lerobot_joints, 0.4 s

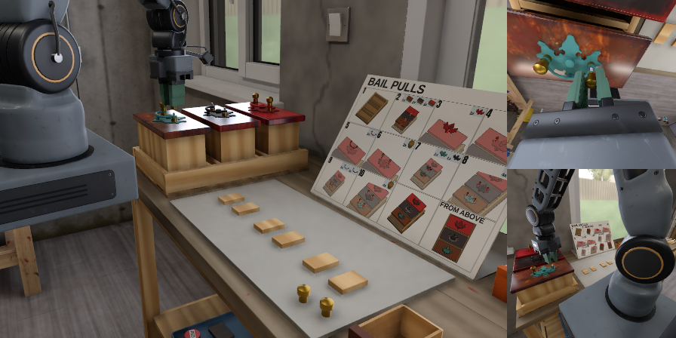R joints -24 12 127 0 41 -169, 377 144 204, 0 0 -100, 24 -97 0, 17. Torso joints 581. Base. Camera -81 -795 376, 56 76 -32, 80 -60 0
{"j1.pos": -24.5, "j2.pos": 12.1, "j3.pos": 127.2, "j4.pos": -0.2, "j5.pos": 40.5, "j6.pos": -169.3, "grip.pos": 18, "t1.pos": 581.0, "forward.pos": 0.0, "left.pos": 0.0, "turn_left.pos": 0.0}

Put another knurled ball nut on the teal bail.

{"j1.pos": -24.6, "j2.pos": 13.6, "j3.pos": 127.6, "j4.pos": -0.2, "j5.pos": 38.7, "j6.pos": -168.2, "grip.pos": 0, "t1.pos": 581.0, "forward.pos": 0.0, "left.pos": 0.0, "turn_left.pos": 0.0}
